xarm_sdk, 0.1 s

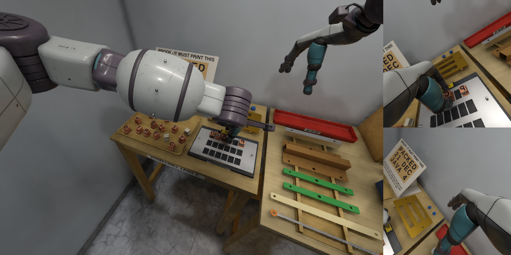R 685 -369 257, 0 0 -100, 100 0 0, 119, tips 21 -14 152, 30 130 154, 6 130 155. L 618 -174 49, 0 -1 -100, -94 35 0, 5, tips 22 -39 152, 24 -74 155, 9 -56 79. Base. Head -3 46. Camera 243 -4 493, 70 -3 -72, -5 -100 0
right.set_servo_cartesian([684.6, -369.0, 257.2, 180.0, 0.0, 90.0])
right.set_gripper_position(850)
right.move_thumb(21.3, -13.5, 151.9)
right.move_index(30.0, 129.6, 153.6)
right.move_middle(5.7, 130.2, 154.5)
left.set_servo_cartesian([618.2, -174.5, 48.9, -179.9, -0.3, -110.3])
left.set_gripper_position(38)
left.move_thumb(21.9, -39.4, 152.3)
left.move_index(24.4, -74.0, 155.1)
left.move_middle(8.6, -56.1, 78.8)
base.move(0.0, 0.0, 0.0)
head.move(-2.8, 45.8)

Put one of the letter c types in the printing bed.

right.move_thumb(21.3, -13.4, 152.0)
right.move_index(30.0, 129.5, 153.6)
left.set_servo_cartesian([618.2, -174.5, 46.9, -180.0, -0.3, -110.2])
left.set_gripper_position(0)
left.move_thumb(23.4, -51.4, 149.3)
left.move_index(26.0, -60.0, 150.0)
left.move_middle(8.6, -56.2, 78.9)
base.move(-0.1, 0.1, 0.0)
